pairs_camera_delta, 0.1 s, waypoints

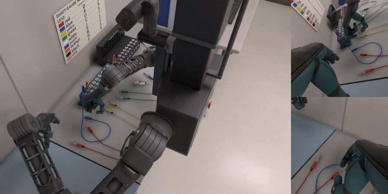R -243 80 1254, 2 92 40, -95 -11 29, 12, tips 17 28 107, 18 66 108, 6 43 74, -10 40 66. L -380 148 1074, -3 65 76, -10 75 -65, 96, tips 15 12 123, 21 -106 124, 4 -106 125, -13 -107 122. Base. Camera 1148, 3 -65 -76

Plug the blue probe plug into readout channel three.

R: position x=+10 y=+2 z=+10 rotation rx=+12.6 ry=-24.8 rz=-10.9 grip=-1 thumb thumb_x=+0 thumb_y=+0 thumb_z=+0 middle middle_x=+0 middle_y=+0 middle_z=+1 ring ring_x=+0 ring_y=+1 ring_z=+1 | L: position x=-1 y=+0 z=+0 | base forward=+0 left=+0 turn_left=+0.0
